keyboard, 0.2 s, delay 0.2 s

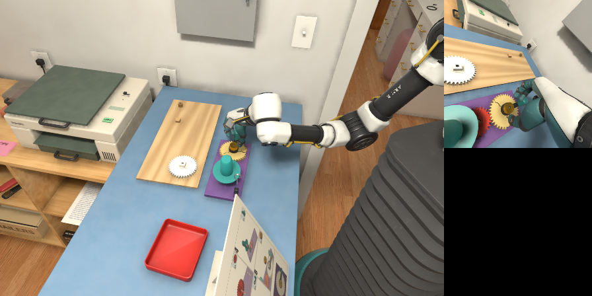R 55 697 733, -2 100 2, -52 -3 85, 40, tips 15 19 125, 24 74 126, 6 74 125, -10 41 66, -21 39 59. Base. Camera 783, 1 71 70, 100 -2 0

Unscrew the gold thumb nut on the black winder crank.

> f13 x8 thumb 0 1 0 index 0 -1 0 middle 0 -2 0
